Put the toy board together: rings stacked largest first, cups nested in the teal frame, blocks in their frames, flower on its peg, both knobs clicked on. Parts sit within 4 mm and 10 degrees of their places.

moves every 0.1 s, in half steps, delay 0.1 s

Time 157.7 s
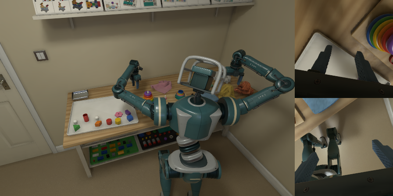C536 R641660507500600500600500500110e686629452 L463697557500600501563500422048e441663486

L429498444
L429496444
L429496444
L427494445
L427494447
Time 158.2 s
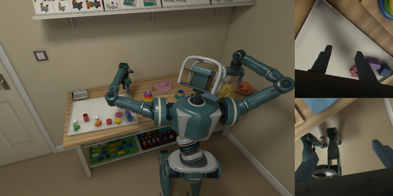C536 R641660507500600500600500500110e686629452 L444696542500600501563500422048e434667470

L427498447
L426502446
L423502445
L423498445
L425498444
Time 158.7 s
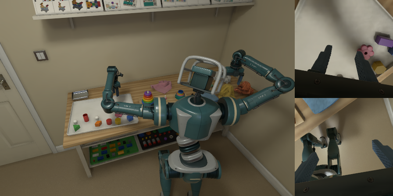C536 R641660507500600500600500500110e686629452 L422696526500600501563500422048e431670457

L427498445
L426496446
L427494447
L427496445
L432496444e500496472
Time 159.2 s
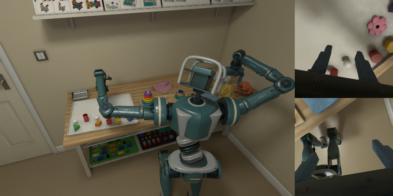C536 R641660507500600500600500500110e686629452 L405695512500600501563500422048e430672449

L430494445
Re503500501 L429494448e500488484
L430498445
L431500443
L436508449
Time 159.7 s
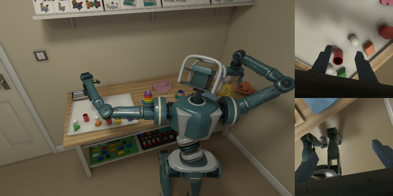C536 R641660507500600500600500500110e687628452 L386694497501600501563500422048e430670445

L441520457
L456532472
L470540483
L483538491
L493530495
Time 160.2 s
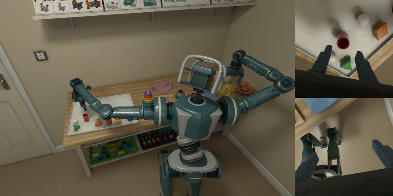C536 R641660507500600500600500500110e687628452 L374701488500600500563500422048e430670444

L499516498
hold
L501500502
hold
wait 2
L500508500
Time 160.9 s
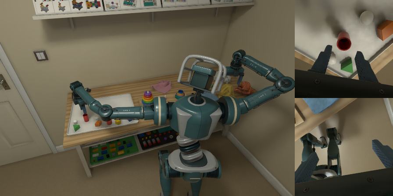C536 R641660507500600500600500500110e687628452 L374704488500600500563500422048e430670443

L501516502
L500526500
L500532500
L500534500
L500534500
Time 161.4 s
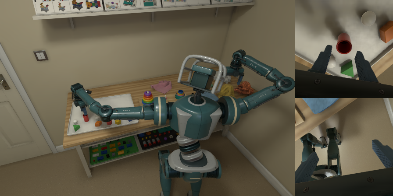C536 R641660507500600500600500500110e687628452 L374710488500600500563500422048e431670441

L500528500
L500522500
L500518500
L498514501
L498508501
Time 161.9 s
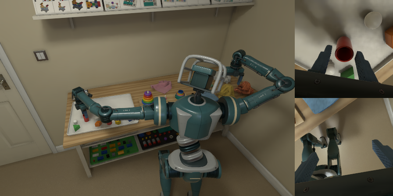C536 R641660507500600500600500500110e687628452 L374717488500600500563500422048e431670440

hold
hold
L500500500500500500496
hold
L500500500500500500496
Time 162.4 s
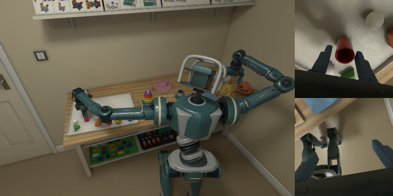C536 R641660507500600500600500500110e687628452 L374717488500600500563500422044e431670440

hold
L500498500500500500496
hold
L500500500500500500496
hold
